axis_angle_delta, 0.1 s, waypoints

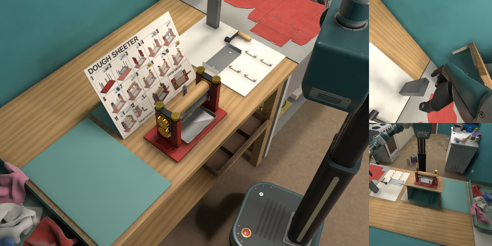R 587 -508 207, -6 -22 -97, 97 -24 -1, 54, tips 15 0 124, 14 94 126, 7 43 74, -10 40 66, -22 39 60. Base. Camera 90 884 1220, 25 -55 -80, -91 -42 0

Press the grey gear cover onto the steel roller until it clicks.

position: 1.0 -0.9 -0.8; rotation: -0.59 -0.03 -0.80 3.0; gripper: 5.4; thumb: 0.0 0.0 0.0; index: 0.0 -0.1 0.0; middle: 0.0 0.0 0.0; ring: 0.0 0.0 0.0; little: 0.0 0.1 0.0
base: 0.0 0.0 0.0
